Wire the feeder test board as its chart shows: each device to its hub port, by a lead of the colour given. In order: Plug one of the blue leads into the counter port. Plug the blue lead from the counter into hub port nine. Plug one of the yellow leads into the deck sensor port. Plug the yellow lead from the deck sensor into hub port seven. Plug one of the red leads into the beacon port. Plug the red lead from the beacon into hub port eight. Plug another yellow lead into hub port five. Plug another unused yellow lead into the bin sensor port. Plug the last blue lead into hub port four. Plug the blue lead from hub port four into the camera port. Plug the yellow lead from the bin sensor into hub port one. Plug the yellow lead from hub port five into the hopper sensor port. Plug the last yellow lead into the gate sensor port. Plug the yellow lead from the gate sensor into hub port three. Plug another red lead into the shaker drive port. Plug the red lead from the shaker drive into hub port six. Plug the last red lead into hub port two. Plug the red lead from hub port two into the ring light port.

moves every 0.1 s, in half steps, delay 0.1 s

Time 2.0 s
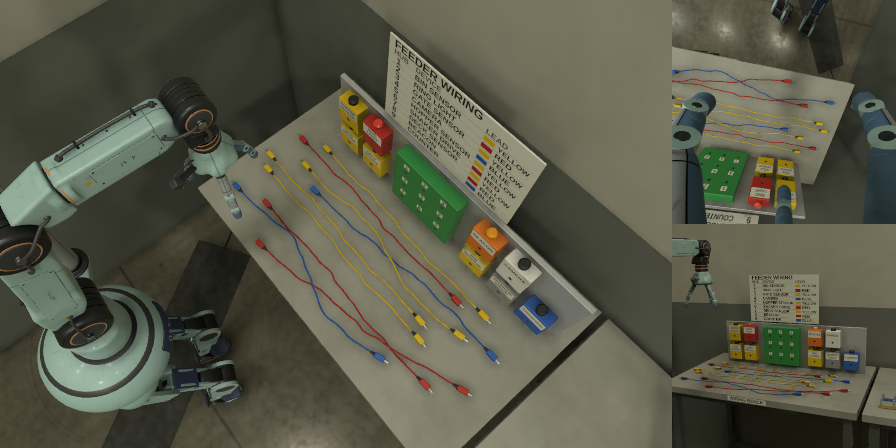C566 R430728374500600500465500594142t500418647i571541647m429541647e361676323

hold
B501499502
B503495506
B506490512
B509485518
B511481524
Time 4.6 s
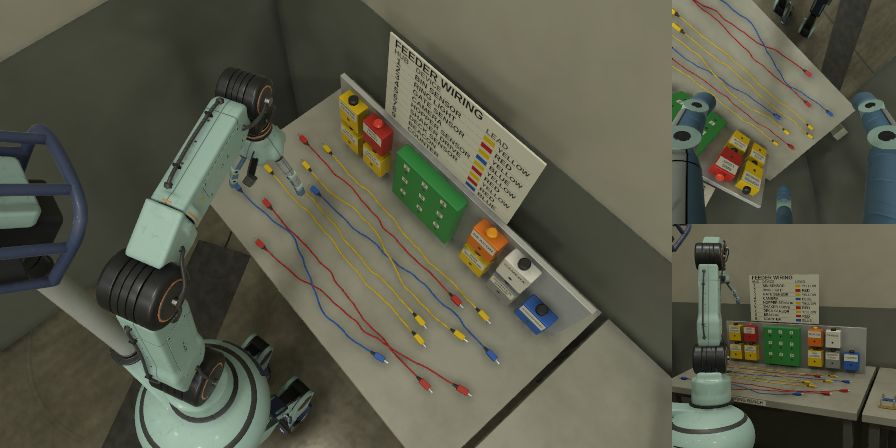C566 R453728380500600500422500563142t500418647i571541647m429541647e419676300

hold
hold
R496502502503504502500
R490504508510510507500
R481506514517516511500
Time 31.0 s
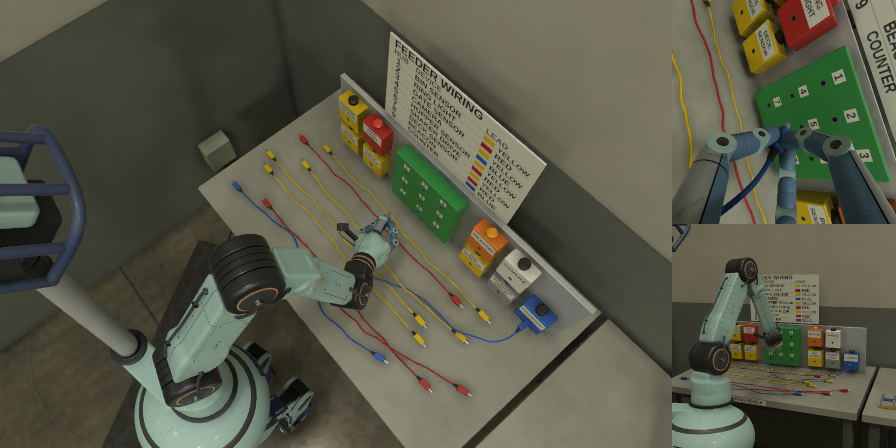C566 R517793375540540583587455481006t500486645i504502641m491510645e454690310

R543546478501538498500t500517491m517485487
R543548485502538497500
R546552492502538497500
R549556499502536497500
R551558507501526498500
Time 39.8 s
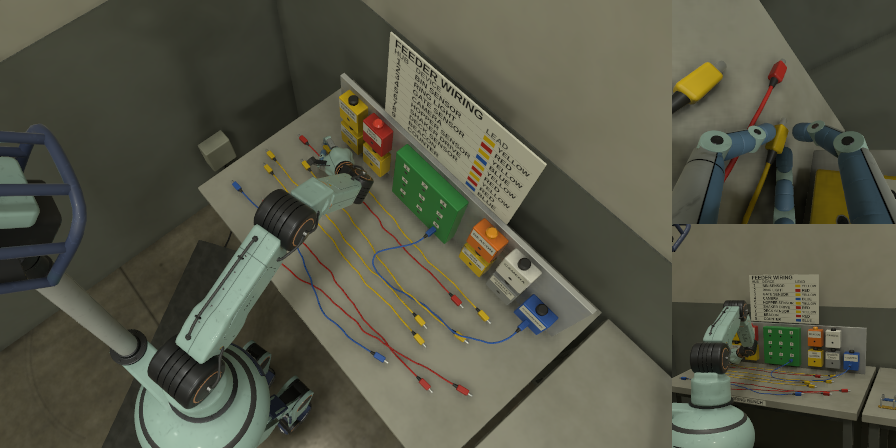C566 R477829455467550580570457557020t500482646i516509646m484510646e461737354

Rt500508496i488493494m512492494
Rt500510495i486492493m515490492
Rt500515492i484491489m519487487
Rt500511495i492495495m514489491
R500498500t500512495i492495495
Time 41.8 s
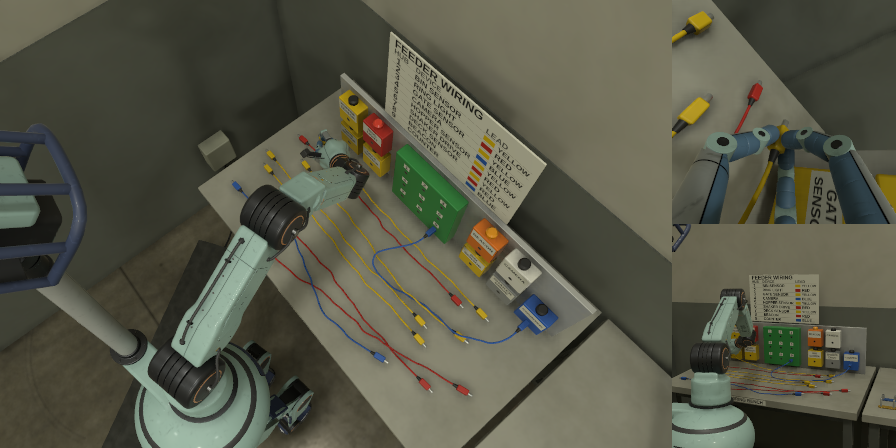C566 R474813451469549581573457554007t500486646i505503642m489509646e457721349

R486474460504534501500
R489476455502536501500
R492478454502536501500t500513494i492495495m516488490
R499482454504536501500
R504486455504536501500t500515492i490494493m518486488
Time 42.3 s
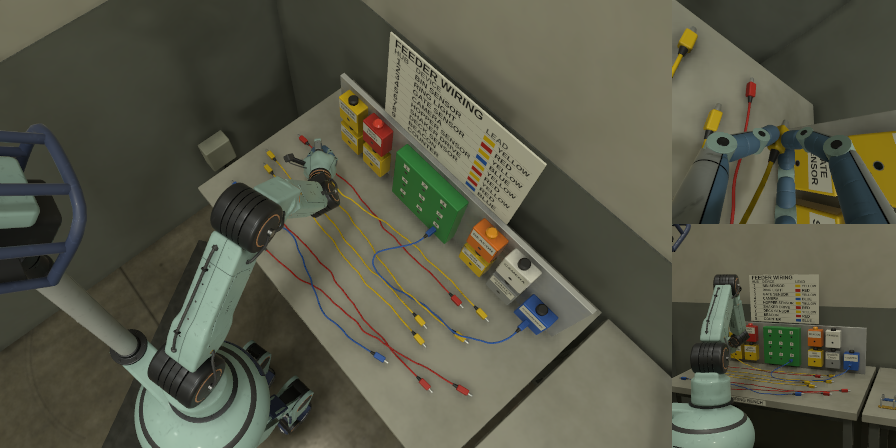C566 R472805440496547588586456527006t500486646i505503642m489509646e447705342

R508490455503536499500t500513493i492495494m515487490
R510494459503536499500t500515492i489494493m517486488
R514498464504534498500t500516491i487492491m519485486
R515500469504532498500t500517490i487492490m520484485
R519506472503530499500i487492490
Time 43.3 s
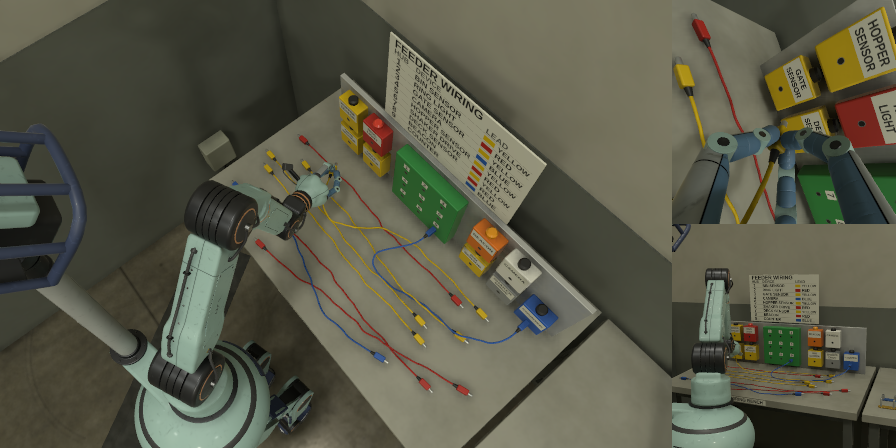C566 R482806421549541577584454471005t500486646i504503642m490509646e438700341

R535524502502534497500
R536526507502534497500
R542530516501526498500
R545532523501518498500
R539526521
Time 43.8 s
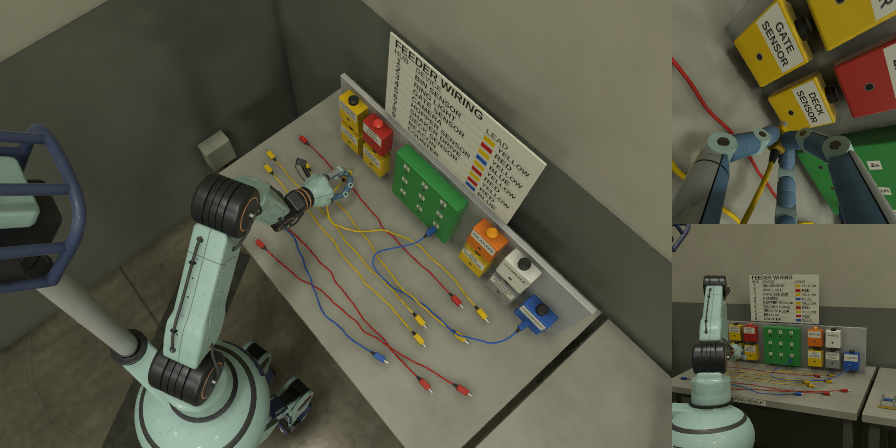C566 R492812422569538561572454448005t500486646i504503642m490509646e438709350

R525516517
R513508509t500514492i490494492m517485487
Rt500511494i494496495m513487490
hold
Rm513487491
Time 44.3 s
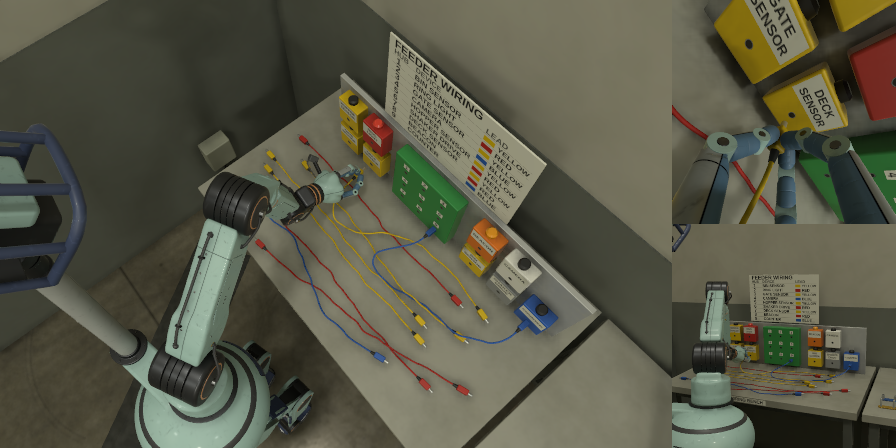C566 R498816425572538559570454445006t500486646i504503642m490509645e441714353

R502500501500502500500
R506500506500508500500
R508498513501516498500
R510498514501520498500
R510500514501518498500
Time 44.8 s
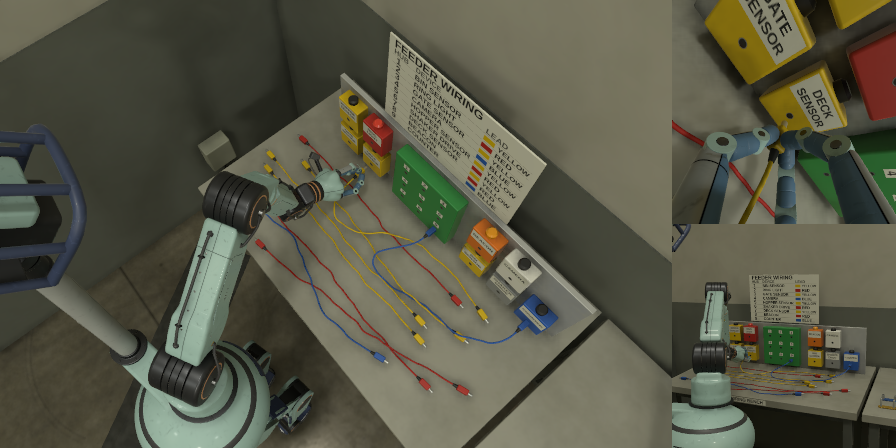C566 R500816426575537555566454441006t500486646i504502641m490509645e440716355

R511500509500512500500
R508500506
R508500506
R509500508
R511500509
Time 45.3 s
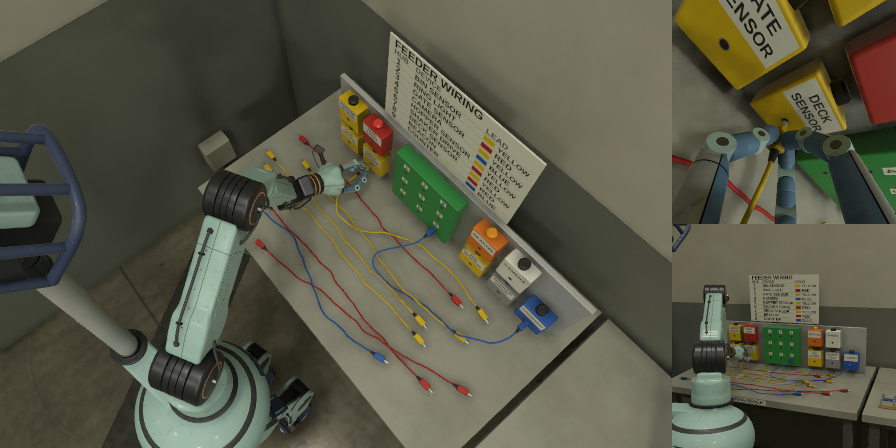C566 R502816428580537547560453435006t500486646i504502641m490509645e439718357

R512500508
R513502509t500514493i492495495m515485489
R515502510t500516492i490494494m517484487
R515502510t500518490i489493492m519483485
R517502511
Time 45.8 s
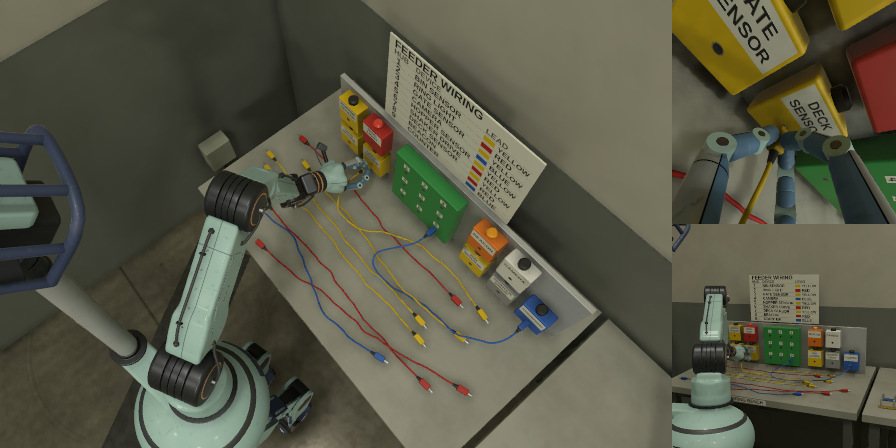C566 R504816430580537548560453435005t500486646i503502641m489508645e440719357

R513502509
Rt500517491
R505500503
R500500500
R498500499
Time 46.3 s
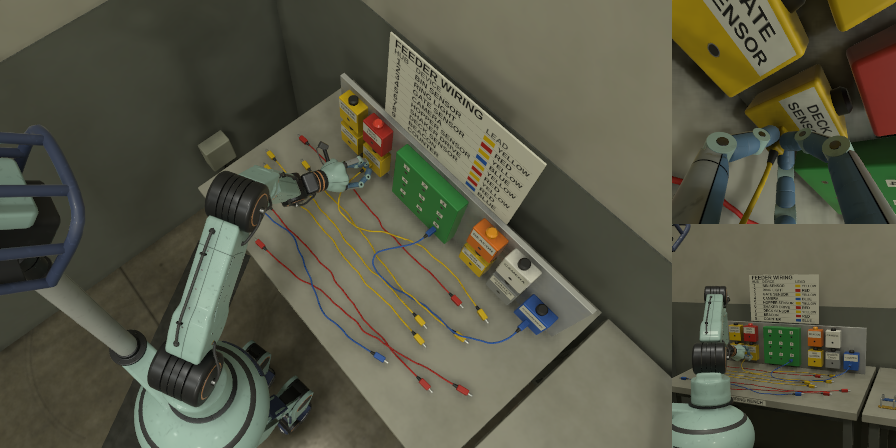C566 R505816431580537548560453435005t500486645i503502641m489509645e440719357

R497500498
Rt500515492i493495495m517484487
Rt500513494i495496497m514485490
Rt500512494i496497498m513486490
hold
Rt500510496i497498498m511490493
Rt500503499i499499499m504496498
Rt500499500i501501500m499500500
Rt500497500i503502500m497501500
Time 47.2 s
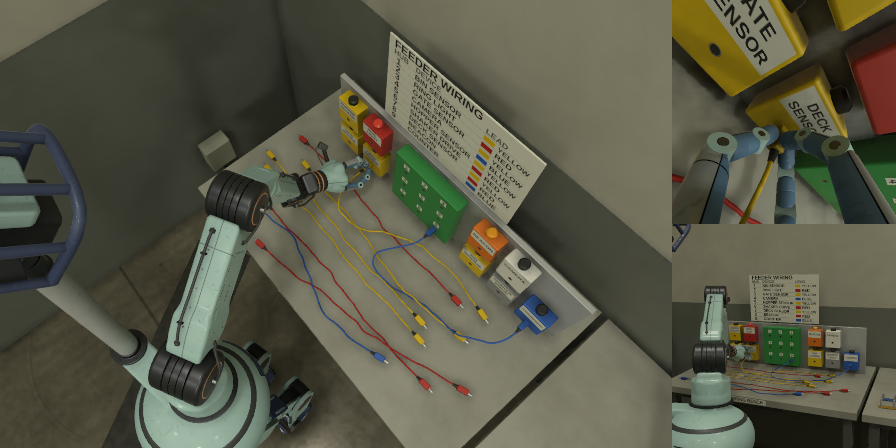C566 R504816430580537548560454435006t500485646i504502642m489509646e440719357

Rt500496499i504502500m497501499
hold
Rt500499500m498501500
Ri502501500
R499498497t500500501i506503503m498500501
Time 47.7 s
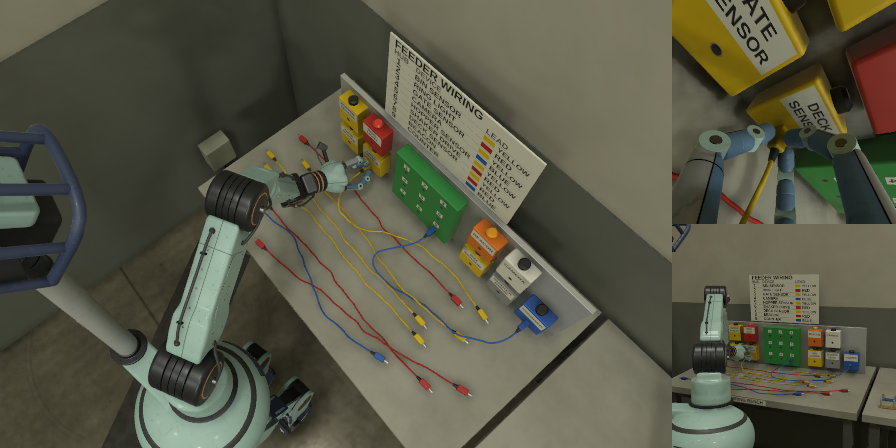C566 R504816430580537548560453435015t500481646i508505642m485511646e440719357

R492492487t500499501i507504504m498499501
R483482475t500504500i503502504m502496500
R483472453500504500500t500505500
R492468432499512502500t500501500i498499501m504497500
R510470416498520503500t500498500i497498500m504498500
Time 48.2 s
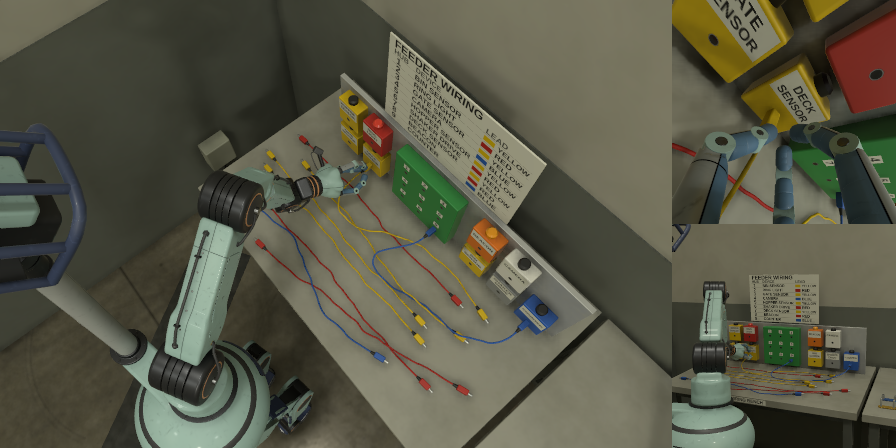C566 R501811420581537545558454433015t500484647i513507646m487508646e438711352

R529476406498526503500t500497500i496498500m504498500
R542484403498528503500t500503499i499499499m502499499
R553490406498528503500t500510496i492495495m508495495
R559494407499526504500t500505500i499499500m502499500
R558496412499526504500t500502501i500500502
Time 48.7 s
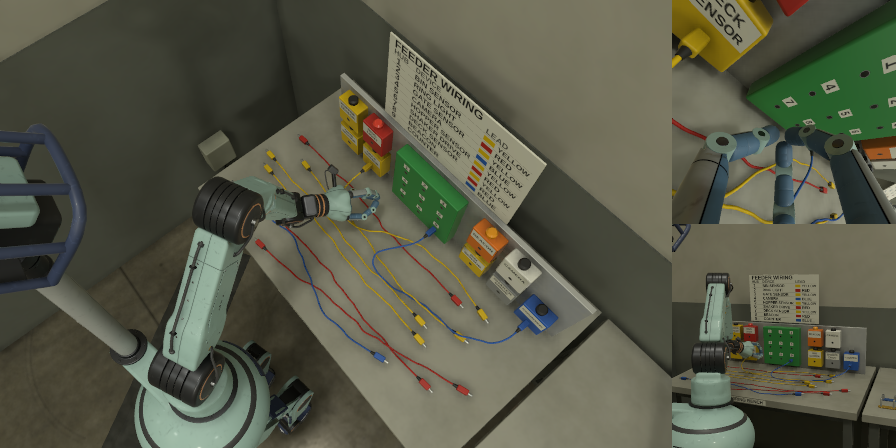C566 R511807397588540526544454423003t500488645i507504644m493504644e440705345

R558496412498526503500t500501502
R561496411498524503500t500503499i495498498m505497498
R564496410499524504500t500510495i486492492m514492492
R566496407499526504500t500501501i501501501m499501501
R563496412501524503500
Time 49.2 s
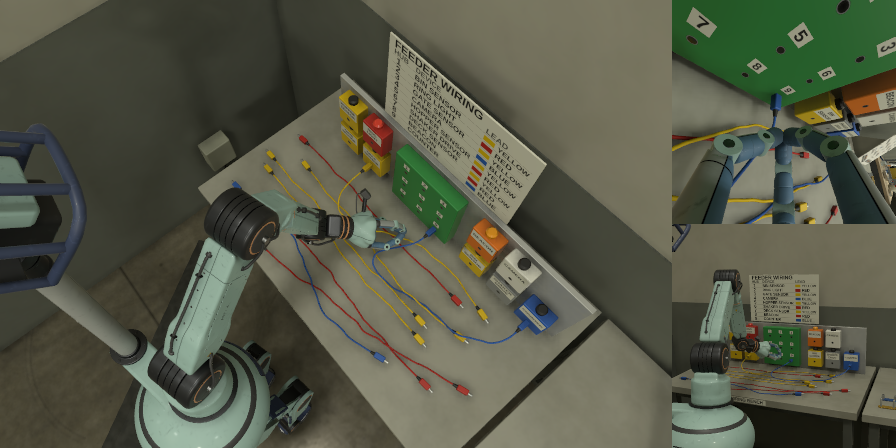C566 R528806372589544506528456415000t500491645i506503645m494503645e447701337

R562496414501524503500t500499501i502502501
R562498417499524504500
R567498417499524504500
R568500415499524504500
R567502413501526503500
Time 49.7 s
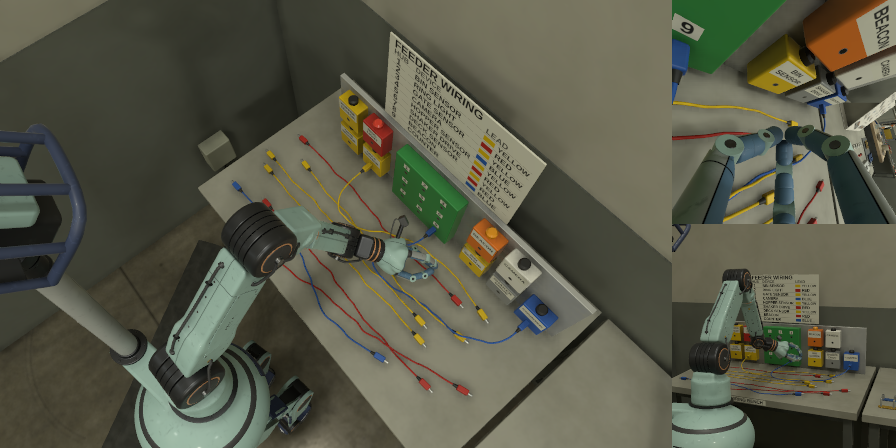C566 R546805348587547487510456411004t500490647i508505647m492505647e456701329

R568506415501526503500
R567510420501524503500
R562516431501516503500
R554520444499508502500
R539522463
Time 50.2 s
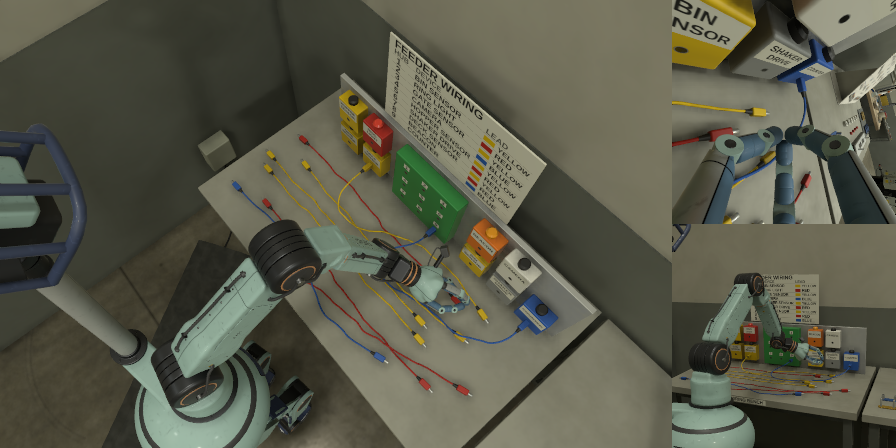C566 R565809325581550470494457410004t500490647i508505647m492505647e469707322

R526520479
R513512492
hold
hold
hold
R511504505t500488500i510506500m489506500
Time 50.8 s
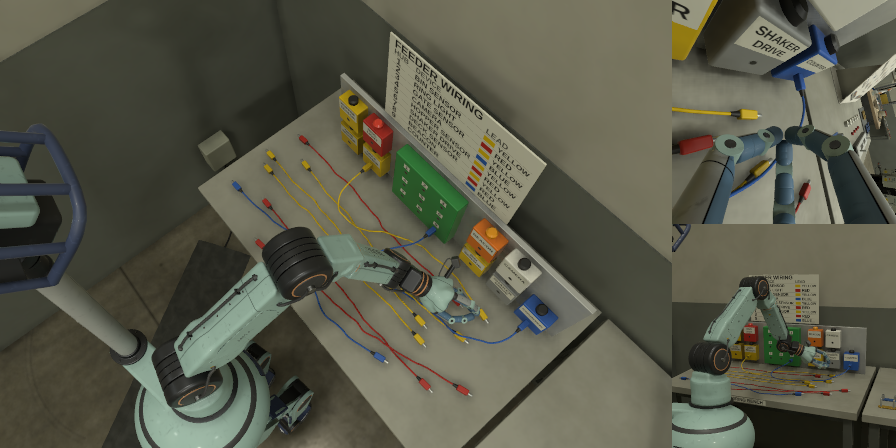C566 R568812322581550470493456410004t500490647i508505647m492505647e472710321

R526510512t500486500i512507500m488507500
R538524515
R542540516500498500500
R537552513
R525558509
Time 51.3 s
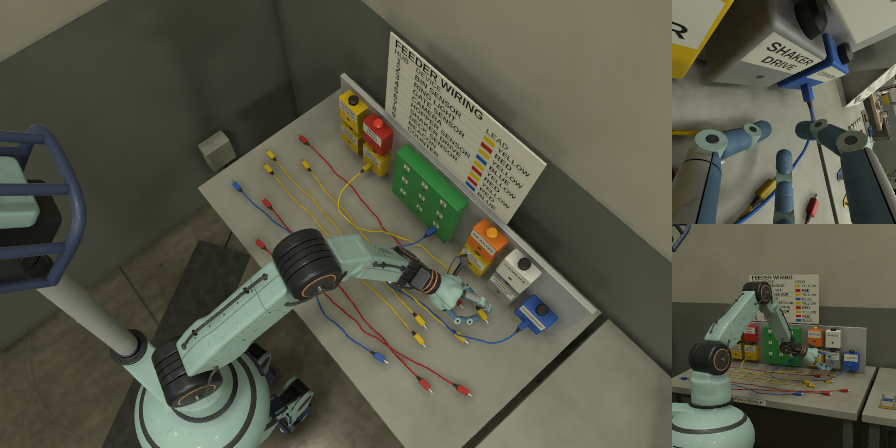C566 R575817325581550470494456410030t500476647i520511647m480512647e476716322

R512550503501498498500m499500500
R504538501t500502500i499500500m501499500
R500522500t500506498i493496497m507496497
R499512502t500505500i496498500m504498500
R499506502t500502500i497498500m503498500
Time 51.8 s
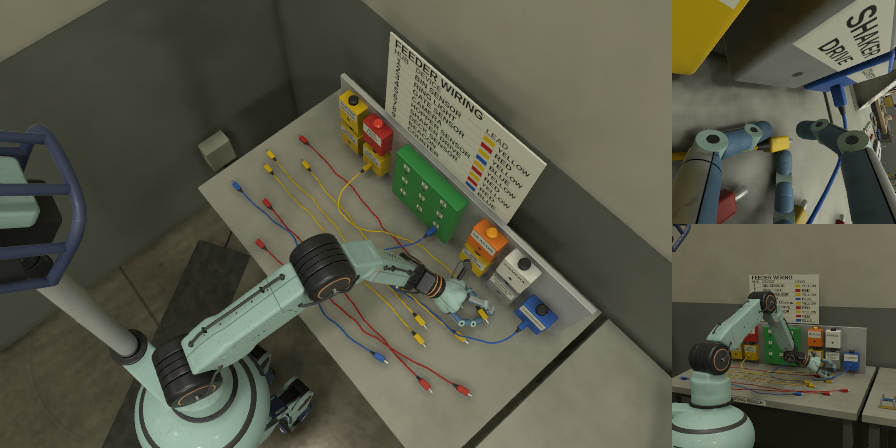C566 R579828326582550471494457410027t500478646i518511646m481511646e482726324

R500504500t500497501i498499501m497501501
Rt500505498i493496497m507494496
Rt500512494i485491491m516489490
R500504500t500517491i480489486m521486486
Rt500509496i492495495m510492494
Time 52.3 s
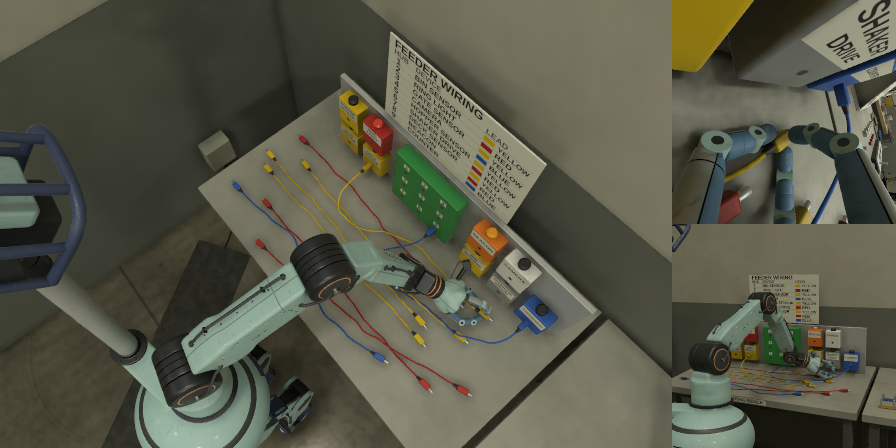C566 R579829326582550471494457410012t500484645i509505643m488509644e482727325

R500498500t500505498i500499500m506492496
R500494500t500507497i498498499m509490494
R500486500m508490494
R499476502t500510496i496498498m510489494
R499464502
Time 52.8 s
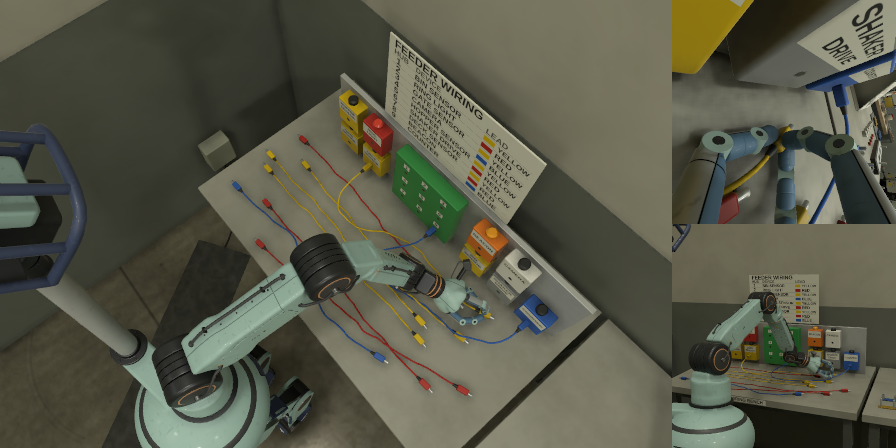C566 R579828326582550471494457410008t500485644i505503640m489509644e481726324

R500452500
R499450497m509488493
R498460499
R498474499
Rm509487492
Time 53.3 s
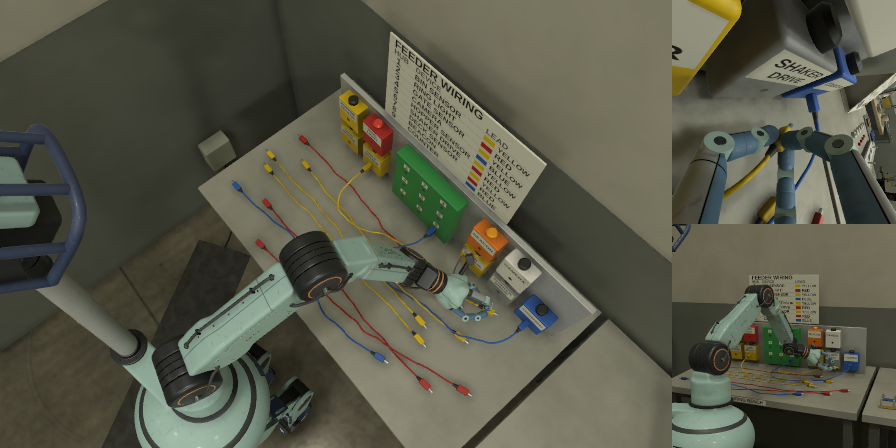C566 R579817326582550471495457410007t500485645i505503640m489509645e478718322

hold
hold
hold
R491488499
R479474496m509486492
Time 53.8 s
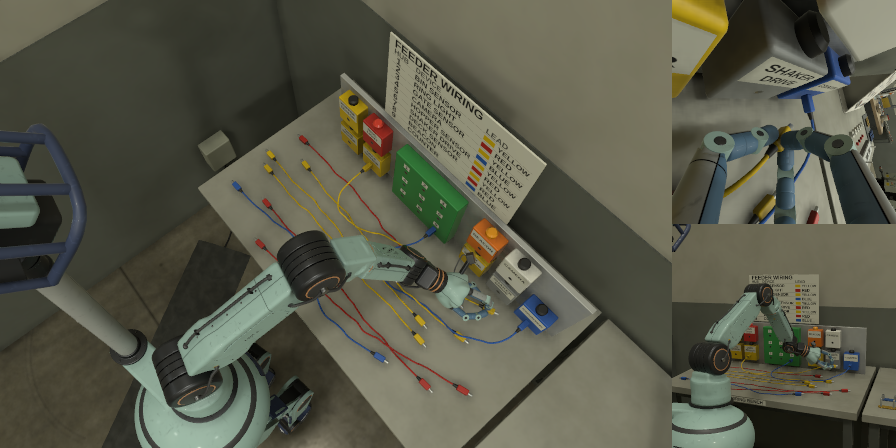C566 R578815326582550471494457410007t500485645i504503640m489509645e477717322

R461458505500492500500
R449446519498482499500
R438442536499474497500t500511494m510485491
R432446548499470497500t500513494i494497497m512484490
R430450559499468497500t500515492i492496495m514482487
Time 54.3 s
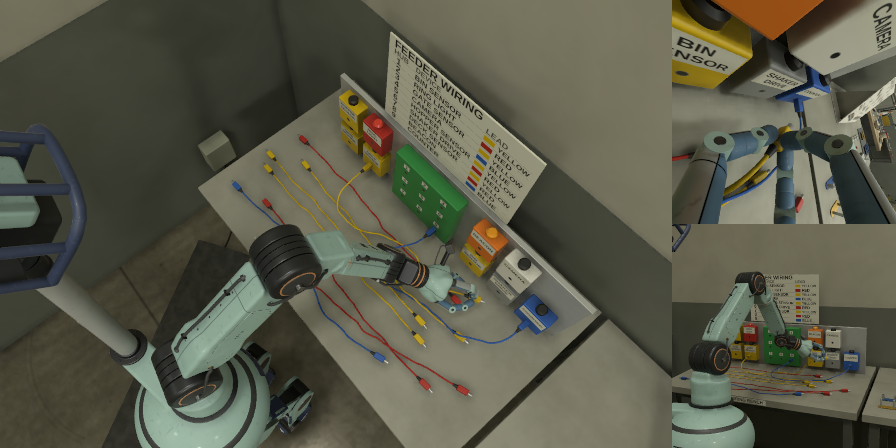C566 R566803332586548483507456410007t500485645i504502640m489508645e467704320

R431454565499468497500m515482487
R430460569499468497500
R429468571499468497500t500516492
R429476575501468498500
R429484578501470498500
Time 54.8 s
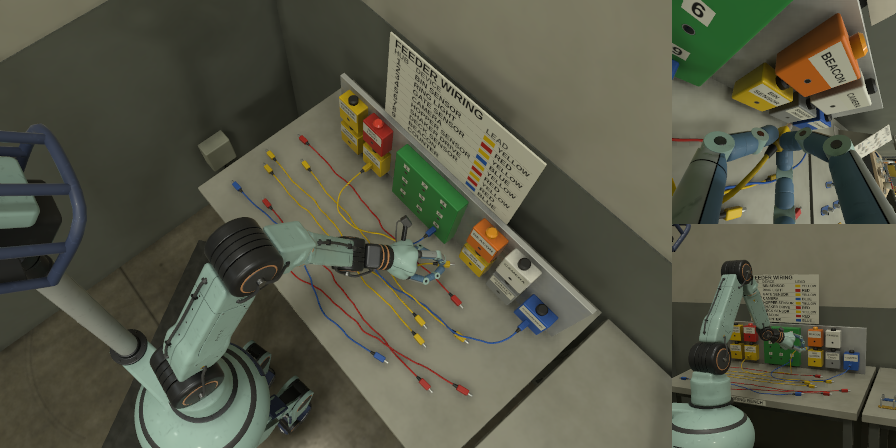C566 R547792350588546509532455416006t500485645i503502640m488508645e452692318

R430492581502470497500
R430500581502468497500t500516491m515481486
R433512576501468498500
R435524577501466498500
R439536577502466497500
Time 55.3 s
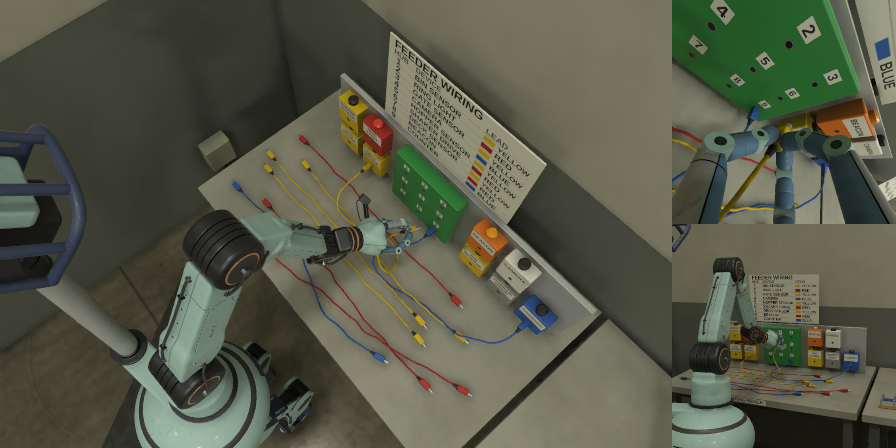C566 R528792372583543534553455428006t500485645i503502640m488507645e444689320

R445548579502466497500i494497496
R464560577502468497500
R479572575502472497500
R499574564501482498500
R513568549502492501500
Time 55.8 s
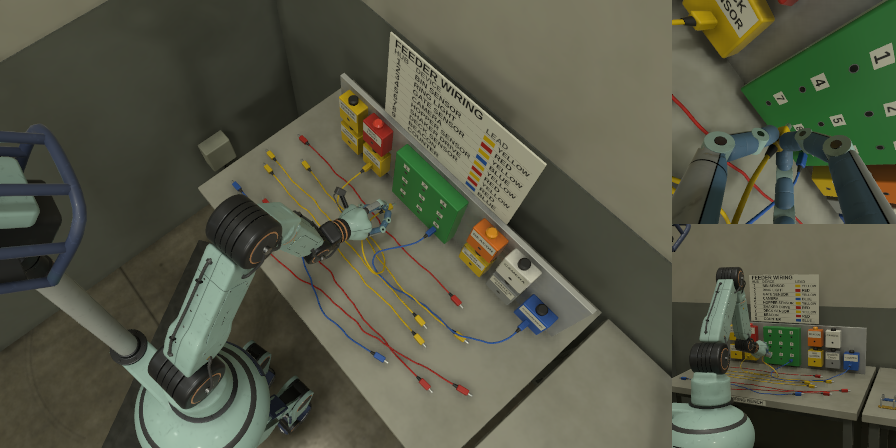C566 R517807393572540556569454444006t500485645i503502640m488507645e449699332

R518550531
R516532515i495497497m516480485
R511516505t499514493i498499499m513482488
Rt499511494i502501501m510485491
R500502500
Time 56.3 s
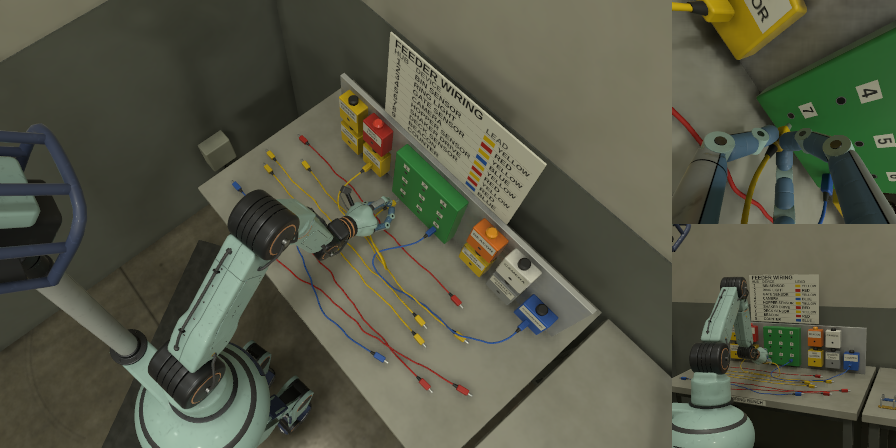C566 R520816399571541558570455445006t500485645i503502640m488507645e456710340

Rt499511494
hold
Rt500507497i501501501m506491495
hold
R503500502500496500500
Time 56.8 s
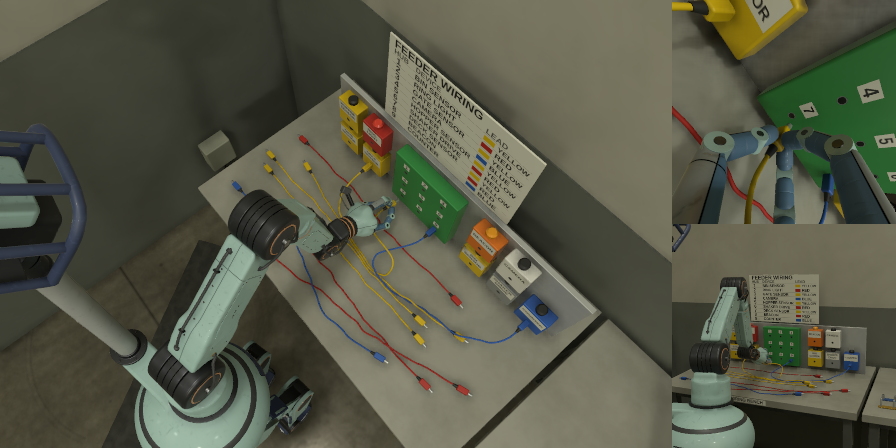C566 R520817399571541558571455446008t500485645i505503641m488508645e456710340

R508500506500492500500
R513500506499488502500
R513500506499486502500
R511500505499488502500
R508502506
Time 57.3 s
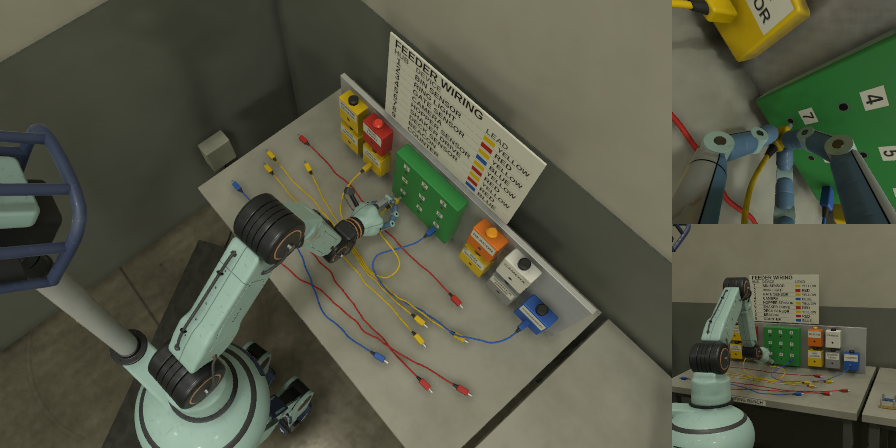C566 R522817401565541564575455452008t500484645i505504642m488508645e458710338

R508500506
R507500507500498500500
R509500508
R512500508
R513500509t500508496i499499499m507490495
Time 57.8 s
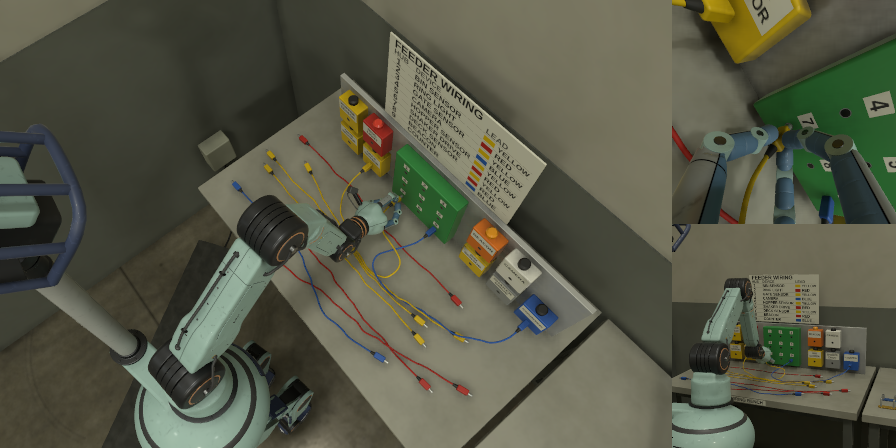C566 R524817403563542565577455454008t500485645i505504642m488508645e460711338

R513502509t500510495i497498497m509489493
R512502510t500511494i495497496m510488492
R511502512t499512494i495497496m511488491
R508500510t499513493i494496496m513487490
R508500510t499515493i492495495m516486489
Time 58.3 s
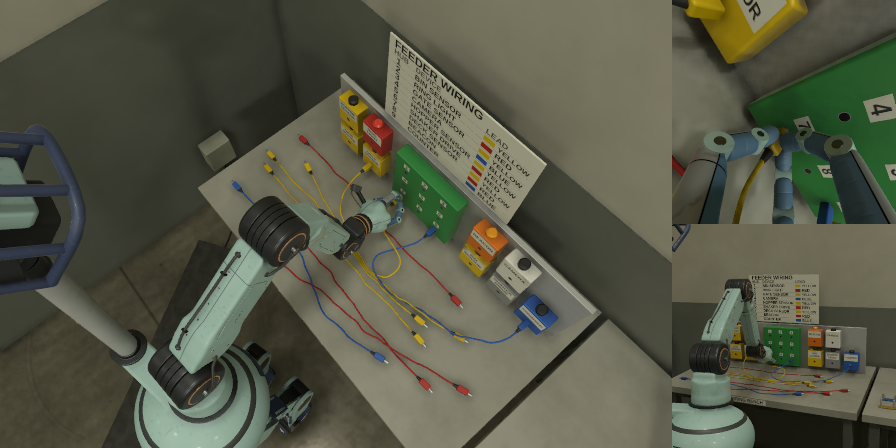C566 R526817404563542565577455454005t500486644i503502639m488506643e460712338

R504500508t499515492
R501500503t499515492
R497500501t499515492
R496502499
R497502498
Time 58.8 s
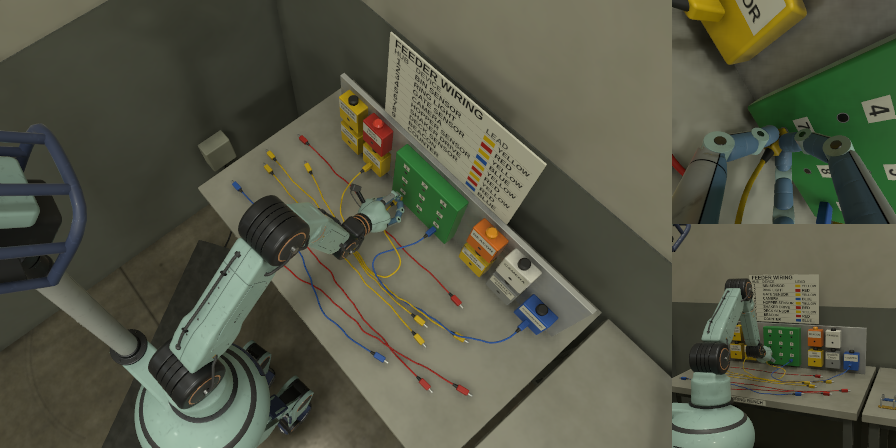C566 R526817404563542565577455454005t500485645i502502639m487507644e460711338

Rt499511495i499498499m512488492
Rt499512494i498497498m513487491
Rt499514492i496496496m515486489
Rt499516491i494494495m517485487
Rt499516491
R502500501497504501500t499516491
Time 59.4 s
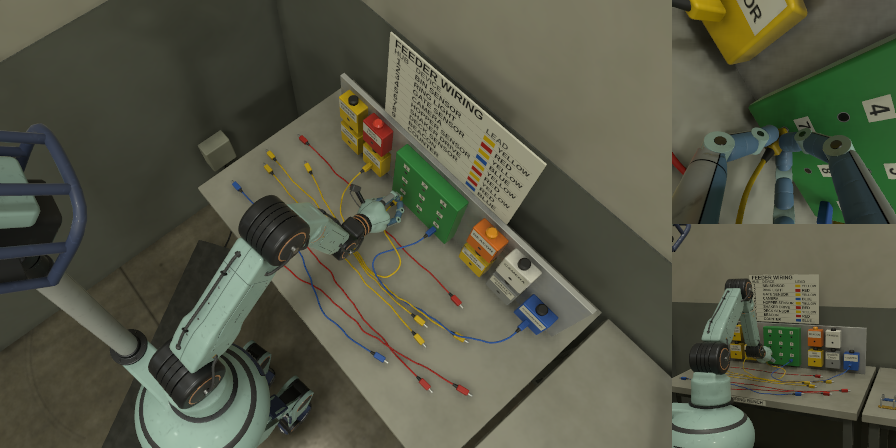C566 R526817404563542565577455454005t500485645i502502639m488507644e460712338

R504500505t499516491i494495495
R504500505499502502500
R506500506
R507500504
R508500506
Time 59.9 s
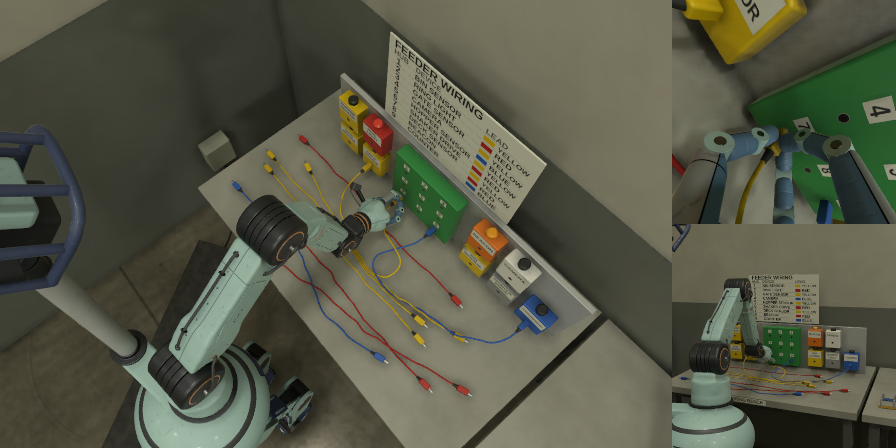C566 R526817404564543563576455453005t500485645i502501639m488507644e459711338

R509502504
R511504505
R512506508t499516492i495496497
R511504509t499515492
R509504511
R511502512t499516491
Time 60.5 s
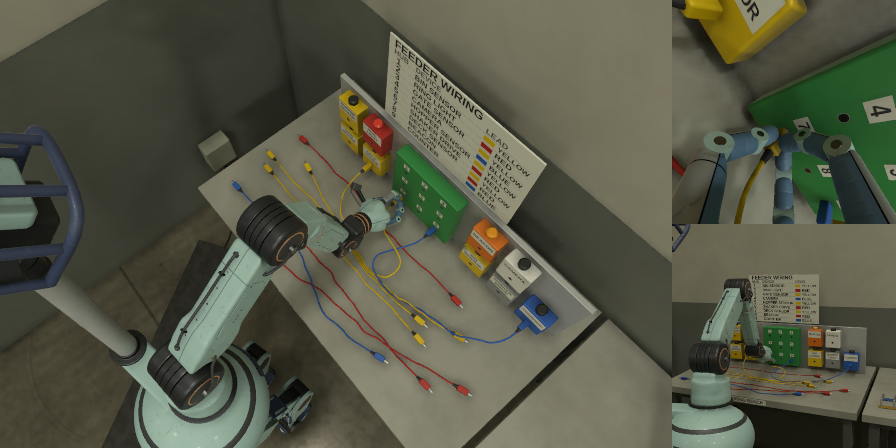C566 R526817404564543563576455453005t500485645i502501638m488506644e460712338

R512500510t499517491
R515500510
R513502506t499516491i496496497
R513504506t499516492
R512506508t499516492
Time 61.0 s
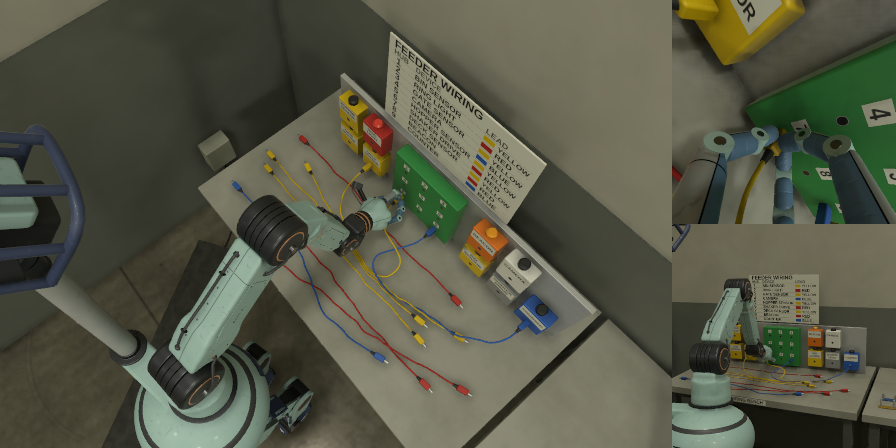C566 R527816405564543563576455453005t500485645i502501639m488506644e460712338

Rt499516492
R511504509t499516492i496496498
R507502507t499516492
R505502503t499516491
R502502501t499517491
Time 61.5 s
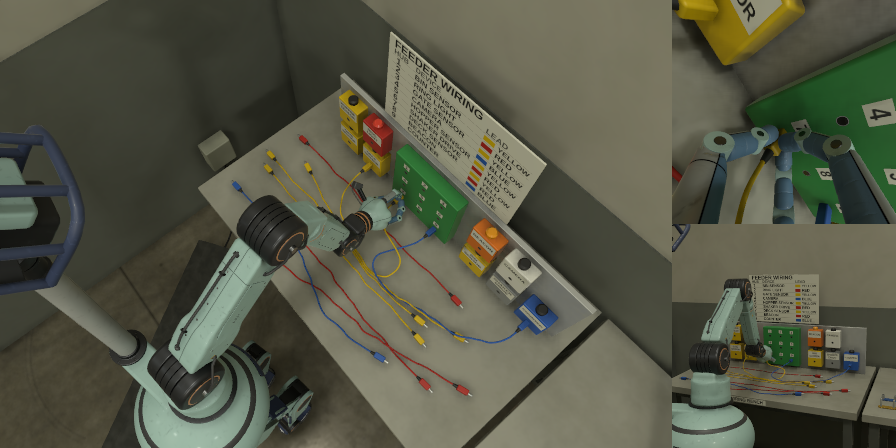C566 R527817405564543563576455453005t500485645i502501639m488506644e460712338

R500502500t499516491
R500500500t499517491
R500500500t499517490
Rt499516491i498497498m514486489
Rt499512494i503499502m510488493
Rt499512494
Rt499507497i501500501m506493497
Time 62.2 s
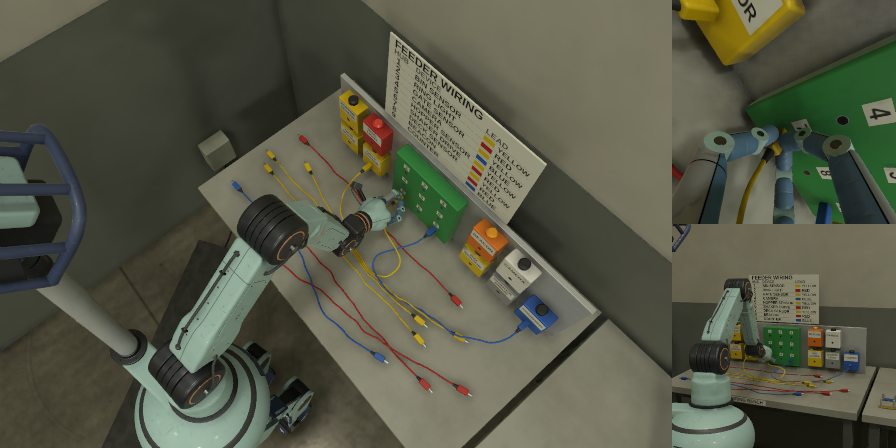C566 R527817405564543563576455453006t500485645i504501640m488507645e460711338

Rt500501500i498501499m501499500
Rt500498500i500502499m499501500
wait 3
R496498495
R486490486m500499499
R475480472500506500500
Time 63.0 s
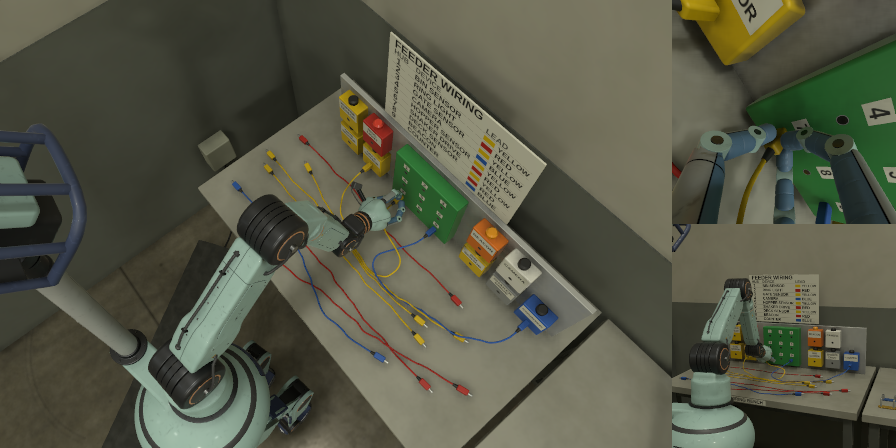C566 R526816404564543563576455453010t500482645i505502640m486509645e459711338

R470474458500514500500
R472474452499524502500t500497501i506504506m500500502
R478478450499532502500i506504507
R488482446499538502500i504502505
R494486443499540502500i500500502m503498501
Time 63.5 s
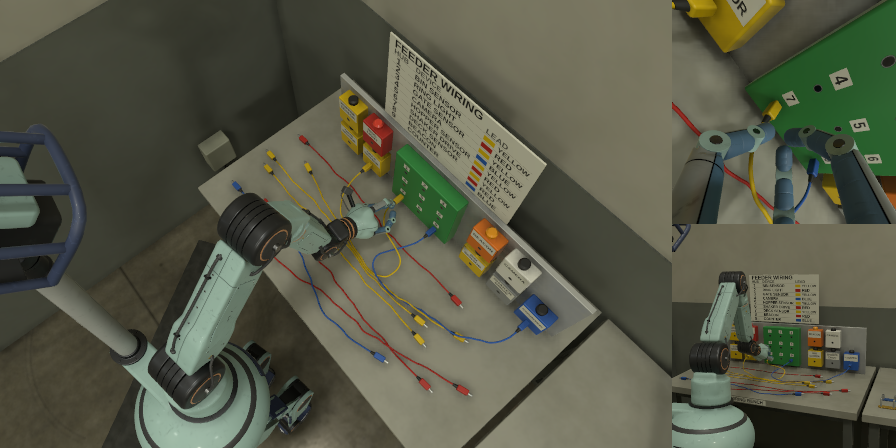C566 R520810393573544552568456442015t500480646i509505645m486508646e452703335

R499488440497540501500
R505490438496540502500m504498500
R512490438499540502500t500504499i495497498m504498498
R516494439499540502500t500511496i486492492m513493492
R523496441499540502500t500504500i501500500m501499500
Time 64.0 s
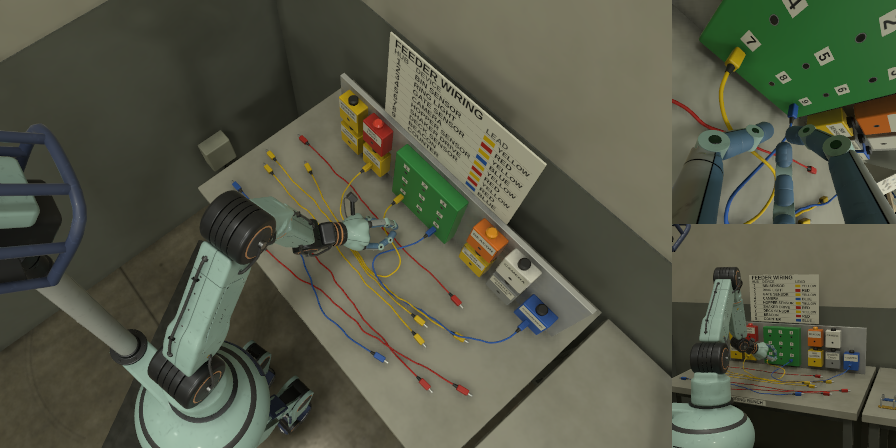C566 R521807376586545523544456422011t500480646i508505646m490506646e447698334

R528496444499540502500t500501502i504502502m499501502
R533496447499540502500t500500502
R534498448501540503500t500503501i501502501
R536498449501540503500t500505500
R539498452499540502500t500506497i492496495m508495495
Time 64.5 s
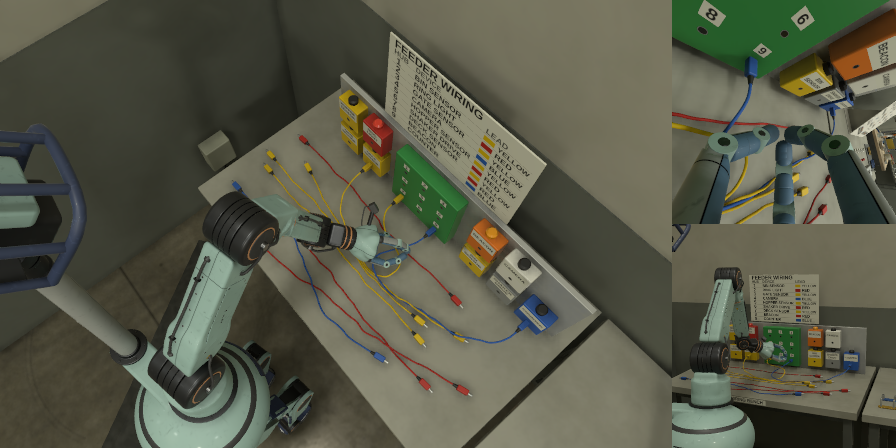C566 R528806360588547491515456411006t500486646i509504647m491505647e448699334

R540500454499538502500t500502500i501500500m500501500
R541500455501540503500i502501501m499501501
R542502458502538501500
R541506460500538500500
R544512462499534502500
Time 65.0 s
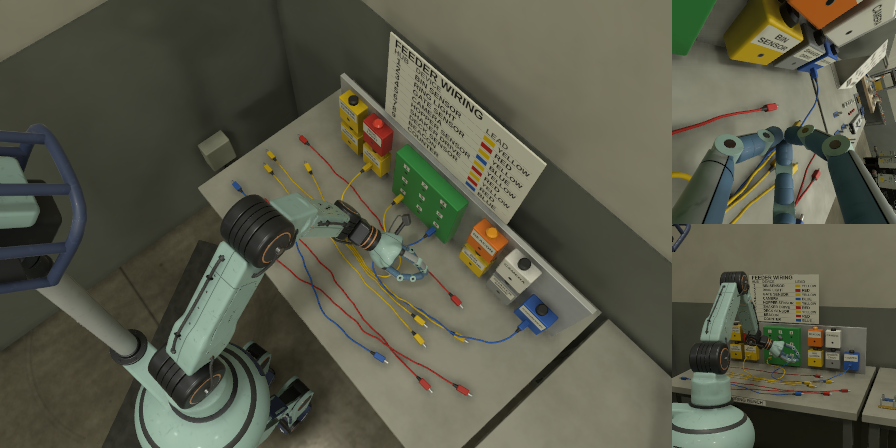C566 R539806346578549461483457412004t500490647i509505646m492505646e455704334

R548518464501526503500
R543522468500518500500
R531524475
R519520486
R508508496
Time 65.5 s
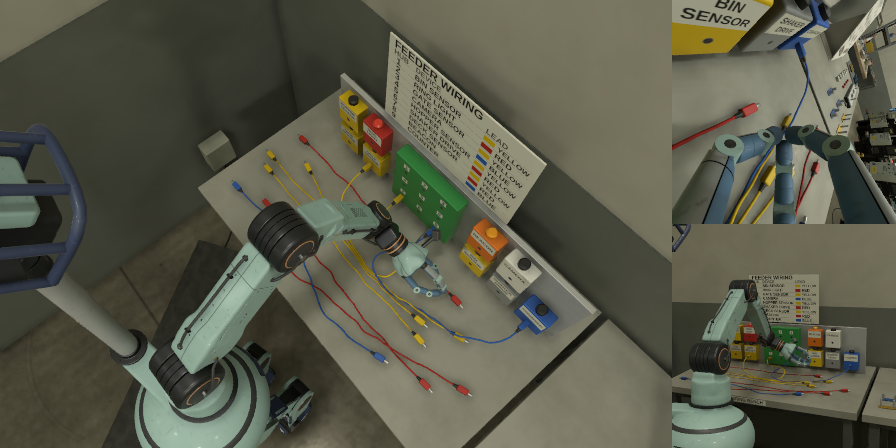C566 R550811336567550445464456417004t500490647i509505647m492505647e465714335

hold
hold
R511504502t500495500i504503500m496502500
R525510502500496500500t500486500i512507500m488507500
R539524502500494500500m488507500
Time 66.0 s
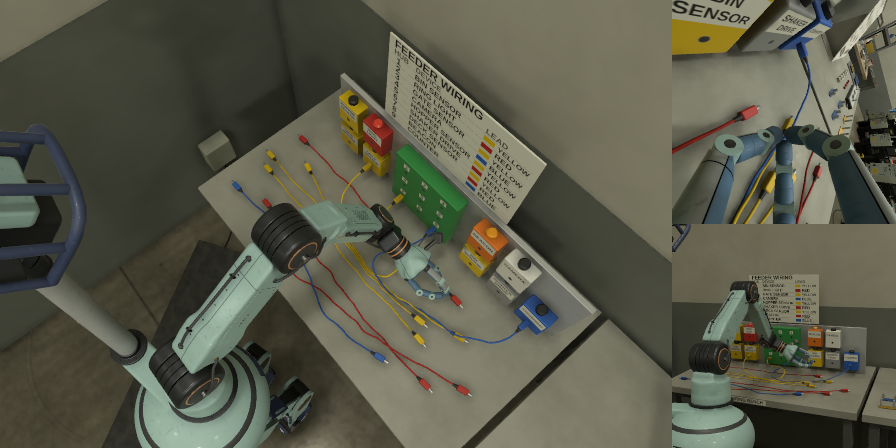C566 R552812336567550445465456417006t500489647i509505647m491505647e466715335

R545536504500492500500
R537552503500492500500
R526560498501494498500
R514552497
R504538501502496501500t500504500i497498500m503498500
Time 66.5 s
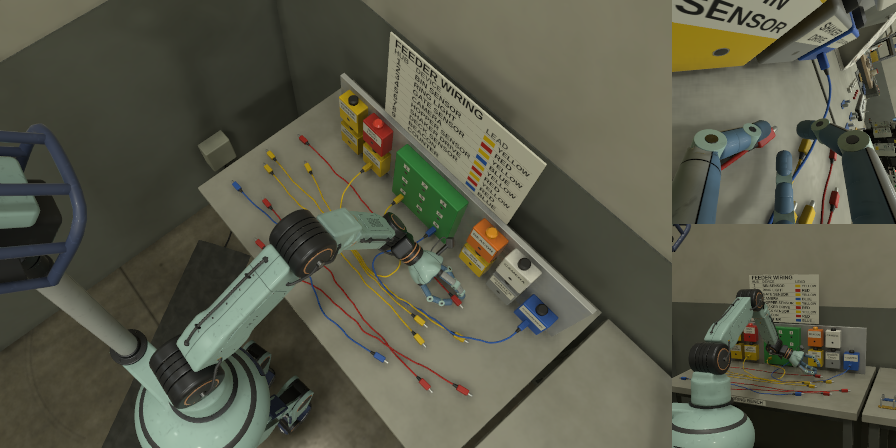C566 R561823336570550449469456415032t500476647i520512647m479512647e473725336

R501522503t500506498i493496497m507496497
R500510500500500500500t500504500i496498500m504498500
R500506500t500504501i497498501m503498501
hold
R500504500t500507497i489494495m510493495
